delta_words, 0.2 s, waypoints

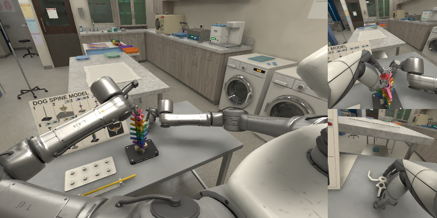R -106 613 832, -42 91 -7, -15 0 99, 56, tips 11 1 134, 16 101 136, 7 47 80, -11 43 71. L -126 379 624, 45 86 26, 45 3 -89, 9, tips 16 -33 134, 17 -69 135, 7 -47 75, -11 -44 66. Base. Camera 1394, 0 51 86, 100 0 0

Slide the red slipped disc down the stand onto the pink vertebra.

R right 0 close 9t501507500i500492500m500500500r500500500 L right 0 close 1t500500500i500500500m500500500r500500500 B500500500
